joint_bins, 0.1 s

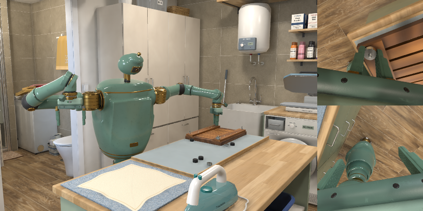R joints 100 102 -59 133 -127 147 -173, 267 -420 212, 0 0 -100, -50 -87 0, 110. L joints 90 119 -89 95 124 -99 75, 203 671 62, -1 -1 -100, 93 -37 0, 22. Torso joints 289. Base. Camera 1646 -877 497, -81 58 -14, 58 81 0

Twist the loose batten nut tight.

128 128 128 128 128 128 128 255 136 129 125 129 126 124 87 0 128 128 128 128
